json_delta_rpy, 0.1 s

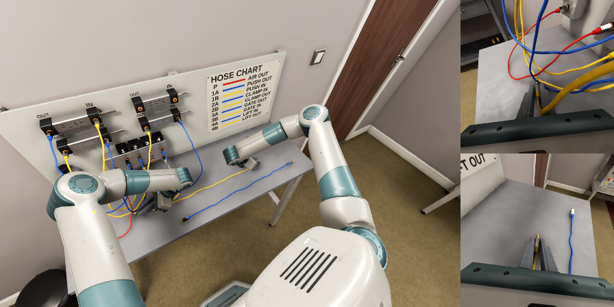R 605 -396 17, 13 -70 -70, -98 -18 0, 14. L 616 189 17, 20 68 -70, 96 -28 0, 14. Base. Camera 111 124 868, 54 -38 -75, -52 -85 6

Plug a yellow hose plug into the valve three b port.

{"right": {"position": {"x": -2.6, "y": 1.5, "z": 11.4}, "rotation": {"roll": -0.4, "pitch": 0.1, "yaw": 1.0}, "grip": 0.00}, "left": {"position": {"x": -2.1, "y": -1.2, "z": 11.1}, "rotation": {"roll": -0.1, "pitch": -0.3, "yaw": -2.6}, "grip": 0.06}}
